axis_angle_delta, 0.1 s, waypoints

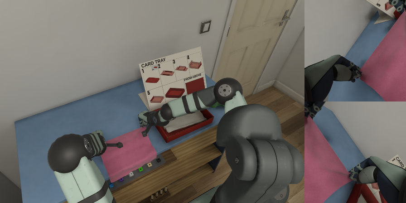R 584 -61 115, 14 3 -99, 98 17 15, 0, tips 12 37 104, 19 42 106, 2 41 105, -11 38 102. L 581 154 110, 14 -2 -99, -98 11 -15, 0, tips 13 -39 104, 20 -43 106, 3 -40 105, -11 -38 102. Base. Camera 8 190 911, 63 -33 -71, -46 -89 0

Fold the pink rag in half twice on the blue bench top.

right position: 4.5 -0.1 1.0; rotation: -0.18 0.98 -0.01 9.0; thumb: 0.3 2.0 -0.9; index: -0.4 -1.4 -0.7; middle: 0.2 -0.5 -0.3; ring: 0.0 0.1 0.0
left position: 4.5 -0.1 1.0; rotation: 0.14 0.99 -0.01 9.2; thumb: 0.2 -1.8 -0.9; index: -0.5 1.6 -0.7; middle: 0.1 0.6 -0.3; ring: 0.0 0.0 0.0
base: 0.1 0.0 0.0
